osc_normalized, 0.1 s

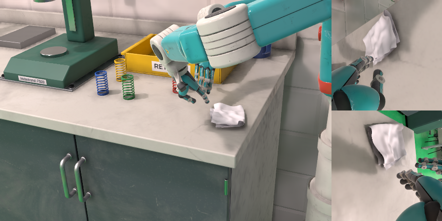R 354 -32 896, 31 -4 -95, -43 89 -17, 63, tips 10 -25 70, 14 88 70, 3 88 71, -8 87 69, -20 81 57. L 350 130 908, 39 4 -92, 55 79 27, 34, tips 21 -54 59, 18 -95 63, 3 -102 67, -6 -25 39, -14 -25 36. Camera 6 912 1324, 39 -80 -45, -91 -42 -4

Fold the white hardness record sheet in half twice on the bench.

[-0.008, 0.013, 0.018, 0.022, 0.014, -0.104, -1.00, 0.000, 0.000, 0.000, 0.000, 0.000, 0.000, 0.000, 0.000, 0.000, 0.000, 0.000, 0.000, 0.000, 0.000, 0.000, 0.030, 0.048, 0.048, 0.000, 0.000, 0.000, -0.06, 0.000, 0.000, 0.000, 0.000, 0.000, 0.000, 0.000, 0.000, 0.000, 0.000, 0.000, 0.000, 0.000, 0.000, 0.000]
